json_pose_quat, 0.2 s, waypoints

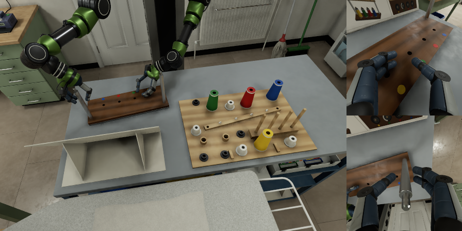R 541 -493 165, 0 -1 -100, -16 -99 1, 35, tips 0 -26 145, 12 25 146, -12 27 147. L 447 -237 44, 56 -66 -50, -76 -65 0, 31, tips 0 24 145, 12 -23 147, -12 -23 147. Base. Camera 1207 -209 813, -59 10 -80, 21 98 -4
{"right": {"position": [0.541, -0.493, 0.165], "rotation": [0.003, 0.997, -0.078, 0.002], "gripper": 0.035, "thumb": [0.000, -0.026, 0.145], "index": [0.012, 0.025, 0.146], "middle": [-0.012, 0.027, 0.147]}, "left": {"position": [0.447, -0.237, 0.044], "rotation": [0.209, 0.786, -0.364, 0.454], "gripper": 0.031, "thumb": [0.000, 0.024, 0.145], "index": [0.012, -0.023, 0.147], "middle": [-0.012, -0.023, 0.147]}, "base": [0.000, 0.000, 0.000]}

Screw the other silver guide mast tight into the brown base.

{"right": {"position": [0.542, -0.493, 0.165], "rotation": [0.001, 0.999, -0.047, -0.001], "gripper": 0.036, "thumb": [0.000, -0.027, 0.145], "middle": [-0.012, 0.027, 0.146]}, "left": {"position": [0.448, -0.236, 0.040], "rotation": [0.210, 0.788, -0.363, 0.451], "gripper": 0.034, "thumb": [0.000, 0.025, 0.145], "middle": [-0.012, -0.030, 0.149]}}
